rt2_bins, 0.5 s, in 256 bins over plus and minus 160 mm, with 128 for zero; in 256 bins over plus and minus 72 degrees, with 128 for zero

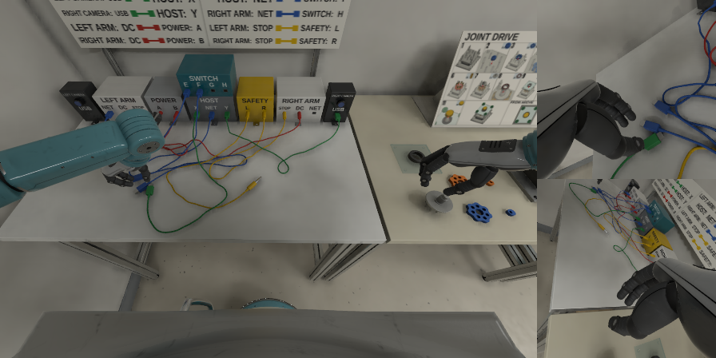R 370 -359 173, 0 0 -100, 64 77 0, 28, tips 16 25 124, 24 68 125, 7 69 125. L 450 356 75, 14 3 -99, 17 -99 -1, 27, tips 15 -26 125, 24 -68 126, 6 -68 125. Base. Head 0 55. Camera 125 0 547, 57 0 -82, 0 -100 0

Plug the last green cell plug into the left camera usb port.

0 128 128 128 128 128 128 182 128 128 128 128 128 128 128 128 128 122 125 98 127 128 126 193 128 127 128 128 130 128 129 129 128 128 128 128 128 128
